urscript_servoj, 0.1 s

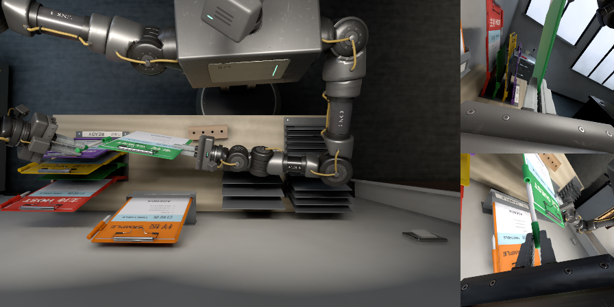R joints 40 115 -16 113 -65 60 81, 324 -467 1323, 26 62 -73, -76 60 24, 11. L joints 67 5 -104 105 9 2 -101, 326 -243 1117, -22 -98 1, -94 21 26, 3. Torso joints 831. Base. Camera 391 -56 2106, -4 -1 -100, 6 100 -1
servoj([0.6999, 2.0109, -0.2842, 1.9775, -1.1397, 1.0442, 1.4141]) # right
rq_move(230) # right
servoj([1.1732, 0.0905, -1.8093, 1.8368, 0.1500, 0.0338, -1.7635]) # left
rq_move(247) # left
set_torso([0.831])
set_base([0.000, 0.000, 0.0000])

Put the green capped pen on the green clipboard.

servoj([0.7658, 1.9913, -0.3533, 2.0120, -1.1395, 1.0126, 1.4172]) # right
rq_move(255) # right
servoj([1.1679, 0.0907, -1.8087, 1.8347, 0.1565, 0.0396, -1.7680]) # left
rq_move(255) # left
set_base([0.000, 0.000, -0.0001])
